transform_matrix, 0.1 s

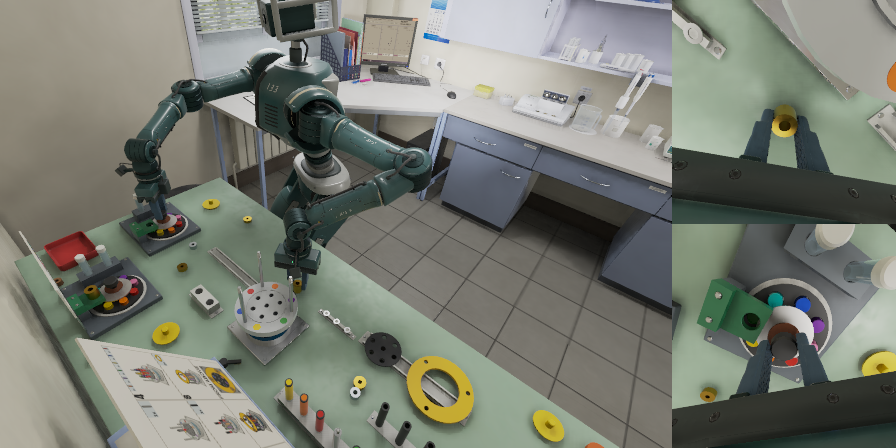R 504 100 76, 1 0 -100, -37 -93 0, 28. L 191 481 28, 0 1 -100, 81 -59 0, 25. Base. Camera 387 1051 739, -36 -69 -63, -91 41 7
right matrix: 0.928 -0.372 0.007 0.504 -0.372 -0.928 -0.002 0.100 0.008 -0.001 -1.000 0.076; gripper: 0.028
left matrix: 0.586 0.810 0.001 0.191 0.810 -0.586 0.007 0.481 0.006 -0.003 -1.000 0.028; gripper: 0.025
base: 0.000 0.000 0.000

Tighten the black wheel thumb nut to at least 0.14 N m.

right matrix: 0.657 -0.754 0.006 0.503 -0.754 -0.657 0.004 0.100 0.001 -0.007 -1.000 0.077; gripper: 0.000
left matrix: 0.585 0.811 0.001 0.191 0.811 -0.585 0.008 0.481 0.007 -0.003 -1.000 0.028; gripper: 0.017
